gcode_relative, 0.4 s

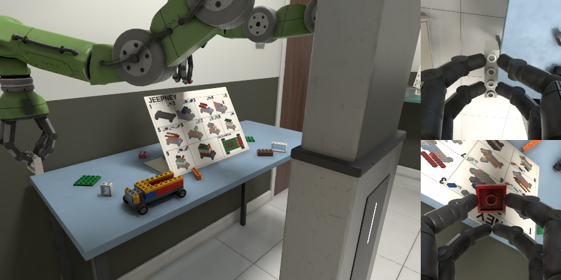R 504 -77 320, 1 0 -100, -57 82 -1, 27, tips 19 -20 146, 18 22 146, -18 9 142, -18 -7 142. L 430 433 183, 1 1 -100, 9 -100 -1, 9, tips 18 13 145, 18 -12 145, -18 -12 145, -18 13 145. Base. Camera -283 539 413, 69 -66 -31, -69 -72 0

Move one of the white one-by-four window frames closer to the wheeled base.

T1 G91 G1 X4.1 Y0.1 Z-1.9 A0.0 B0.1 C0.0 S12.0
T2 G91 G1 X3.5 Y0.1 Z-1.7 A0.0 B0.1 C0.0 S0.0
M100 (base) 1.4 0.0 0.0
